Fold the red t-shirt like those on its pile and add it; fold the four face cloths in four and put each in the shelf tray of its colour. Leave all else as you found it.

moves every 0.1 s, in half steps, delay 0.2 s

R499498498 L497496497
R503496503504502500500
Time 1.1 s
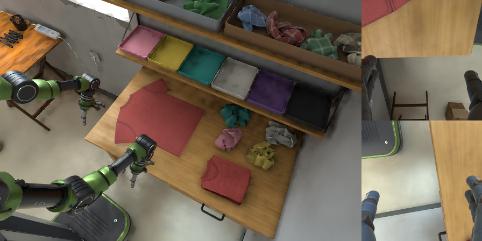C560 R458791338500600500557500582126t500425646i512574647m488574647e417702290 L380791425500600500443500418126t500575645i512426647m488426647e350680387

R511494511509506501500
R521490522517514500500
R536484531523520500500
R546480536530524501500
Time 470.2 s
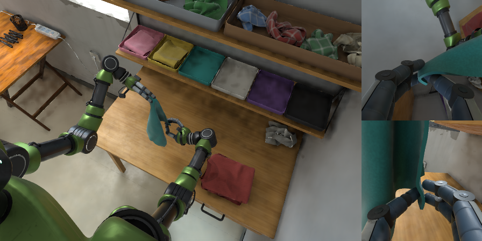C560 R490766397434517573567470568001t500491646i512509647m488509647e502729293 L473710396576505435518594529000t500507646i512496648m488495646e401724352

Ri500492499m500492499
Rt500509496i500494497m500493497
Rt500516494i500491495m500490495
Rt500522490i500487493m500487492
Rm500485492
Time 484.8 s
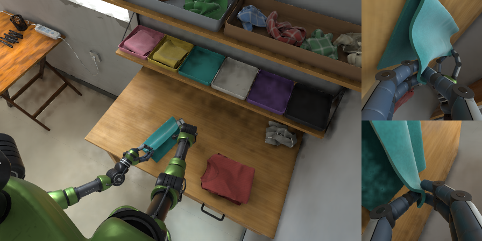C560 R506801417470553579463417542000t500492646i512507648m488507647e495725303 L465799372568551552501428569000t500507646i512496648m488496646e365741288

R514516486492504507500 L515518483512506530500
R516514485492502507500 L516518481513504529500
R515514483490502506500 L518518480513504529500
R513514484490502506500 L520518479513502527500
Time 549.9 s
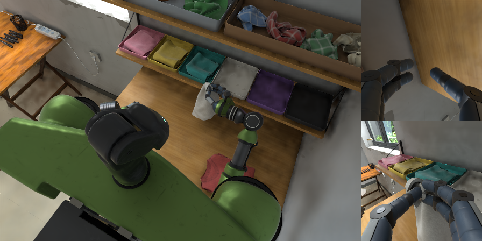C560 R539703405466517592594500535000t500493646i512509648m488506647e547739291 L448763416553557563447580472024t500521645i512480646m488480647e441742304

B499501500
B494506500
B486514500
B476524500
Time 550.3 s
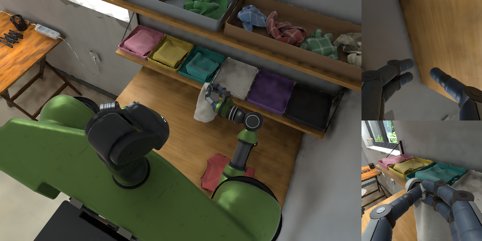C560 R539703405466517592594500535000t500493646i512509648m488506647e547739291 L448763416553557563447580472024t500521645i512480646m488480647e441742304

B467533500
B460540500
B456544499
B454546499
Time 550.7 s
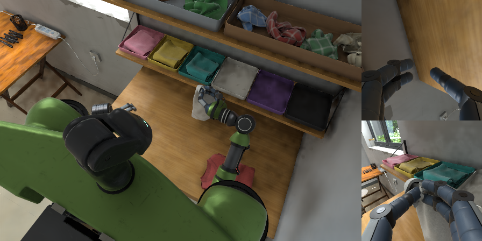C560 R529703401466517592594501535000t500493646i512509648m488506647e535739287 L437763412552557563447580472024t500521645i512480646m488480647e429742300

B455545500
B458542500
B463537500
B469530500
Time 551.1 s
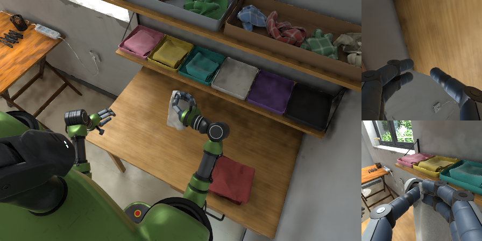C560 R502703393466517592594500535000t500493646i512509648m488506647e510739279 L411763404553557563448580472024t500521645i512480646m488480647e404742292

B478522500
B488512500
hold
hold
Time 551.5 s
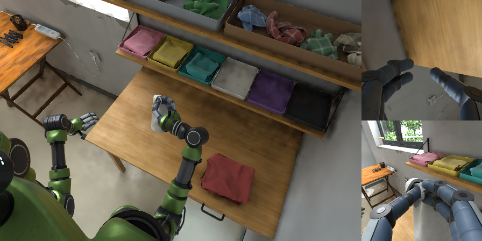C560 R484702387466517592594500535000t500493646i512509648m488506647e492739274 L393763399553557563448580472024t500521645i512480646m488480647e386742287

hold
hold
hold
hold
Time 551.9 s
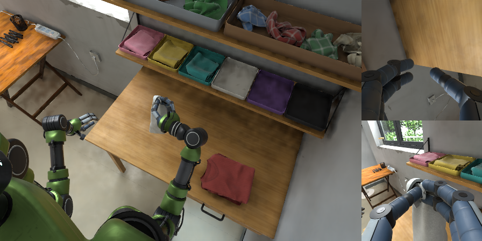C560 R484703387466517592594500535000t500493646i512509648m488506647e491739273 L393763399553557563447580472024t500521645i512480646m488480647e385742286

hold
hold
hold
hold
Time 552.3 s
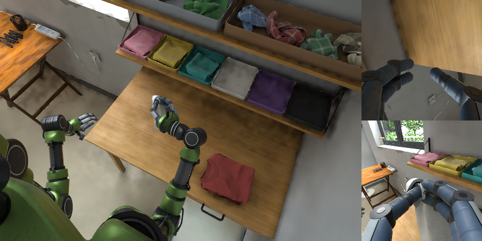C560 R483703387466517592594500535000t500493646i512509648m488506647e491739273 L392763398553557563448580472024t500521645i512480646m488480647e385742286

hold
hold
hold
hold
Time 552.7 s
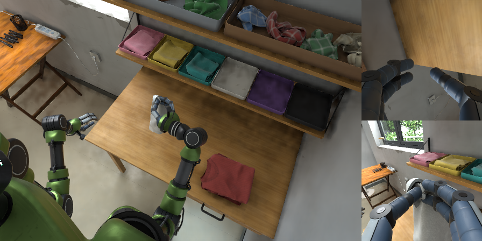C560 R484703387466517592594500535000t500493646i512509648m488506647e491739273 L392763398553557563447580472024t500521645i512480646m488480647e385742286

L506498498498498494500t500504500i500496500m500496500
L514496497494496485500
L525496497491492476500
L531494497487490466500
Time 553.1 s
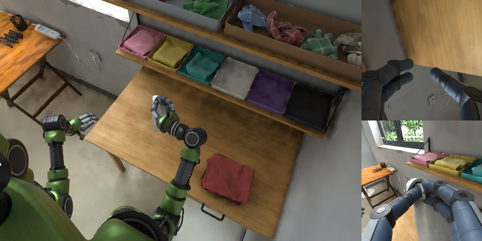C560 R483703387466517592594500535000t500493646i512509648m488506647e491739273 L392763398553557563448580471026t500522645i512479646m488479647e385742286

L535494495486488463500
L535492495485488461500
L536494494485488461500
L537492496484490459500
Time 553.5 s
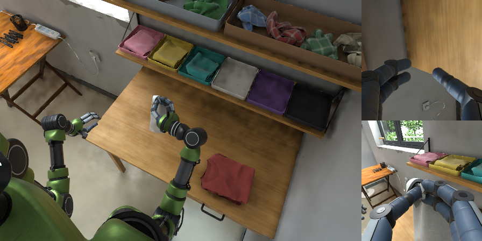C560 R483703387466517592594500535000t500493646i512509648m488506647e491739273 L397762398559551563464586463032t500525645i512476646m488476647e385742287

L536492494484490459500
L536492494484488459500
L536494494485488461500
L536494494485488461500
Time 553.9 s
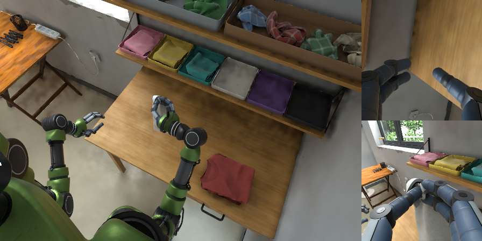C560 R483703387466517592594500535000t500493646i512509648m488506647e491739273 L404761398565543563487588454032t500525645i512476646m488476647e385742288

L537492496485490461500
L537492496483490462500
L537492496479496463500
L535492497474500465500
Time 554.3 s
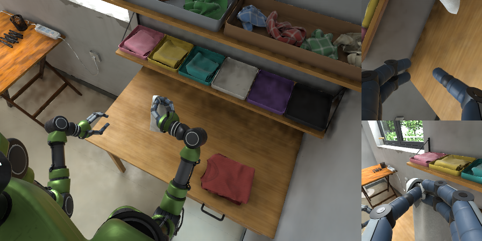C560 R483703387466517592594500535000t500493646i512509648m488506647e491739273 L410760397569533564511583446032t500525645i512476646m488476647e385742287

L534490500472506466500
L534490500471508468500
L534490500471508468500
L536492499471508468500
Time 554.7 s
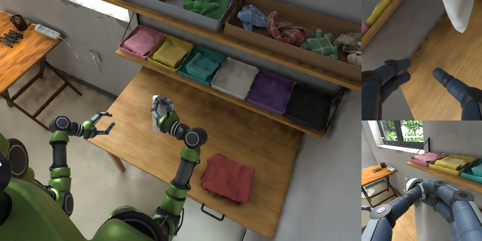C560 R483703387466517592594500535000t500493646i512509648m488506647e491739273 L417759397575527561528570435032t500525645i512476646m488476647e384742290

L536492499471508468500
L536492499469510469500
L536492499469508469500
L534492500469508469500
